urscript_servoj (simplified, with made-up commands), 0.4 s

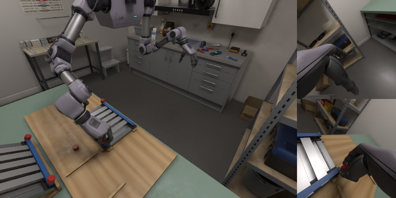R joints 0 47 82 72 -56 -44, 450 -518 94, 0 0 -100, 87 50 0, 19, tips 15 28 124, 22 61 126, 5 62 125, -12 43 55, -28 40 51. L joints -5 -4 131 -3 -89 -2, 410 260 214, 0 0 -100, -100 0 0, 96, tips 15 12 123, 26 -105 124, 5 -106 125, -16 -106 122, -40 -102 103. Torso joints 655. Base. Camera 870 -701 634, -53 61 -60, 75 66 2
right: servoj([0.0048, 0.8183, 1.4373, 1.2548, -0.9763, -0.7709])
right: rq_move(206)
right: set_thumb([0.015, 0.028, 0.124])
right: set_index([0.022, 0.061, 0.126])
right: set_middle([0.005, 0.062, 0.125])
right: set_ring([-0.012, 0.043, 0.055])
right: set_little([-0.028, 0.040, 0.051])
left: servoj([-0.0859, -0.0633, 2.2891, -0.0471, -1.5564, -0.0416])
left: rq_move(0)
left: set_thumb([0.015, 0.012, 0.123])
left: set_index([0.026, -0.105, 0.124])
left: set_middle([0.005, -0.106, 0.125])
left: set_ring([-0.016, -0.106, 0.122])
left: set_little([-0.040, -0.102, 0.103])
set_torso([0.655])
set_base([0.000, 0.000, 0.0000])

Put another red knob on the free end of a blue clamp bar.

right: servoj([-0.0239, 0.8096, 1.4604, 1.2416, -0.9565, -0.7585])
right: rq_move(246)
right: set_thumb([0.016, 0.038, 0.122])
right: set_index([0.021, 0.054, 0.124])
right: set_middle([0.005, 0.058, 0.124])
right: set_little([-0.028, 0.041, 0.051])
left: servoj([-0.0849, -0.0637, 2.2884, -0.0473, -1.5565, -0.0417])
